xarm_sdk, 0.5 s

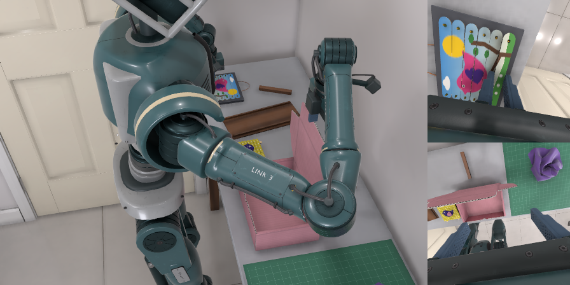R 362 -207 386, 0 0 -100, 0 -100 0, 110. L 250 491 32, 0 0 -100, -100 6 0, 17. Base. Camera -36 -935 1141, 15 71 -69, 97 -23 -3
right.set_servo_cartesian([361.5, -206.7, 386.4, -180.0, 0.0, 0.0])
right.set_gripper_position(850)
left.set_servo_cartesian([250.1, 490.6, 31.7, -180.0, -0.1, -93.3])
left.set_gripper_position(133)
base.move(0.0, 0.0, 0.0)

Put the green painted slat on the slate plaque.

right.set_servo_cartesian([361.7, -206.9, 386.2, -180.0, 0.0, 0.0])
left.set_servo_cartesian([249.9, 491.6, 28.4, -180.0, 0.0, -93.2])
left.set_gripper_position(103)
base.move(0.0, -0.1, 0.0)
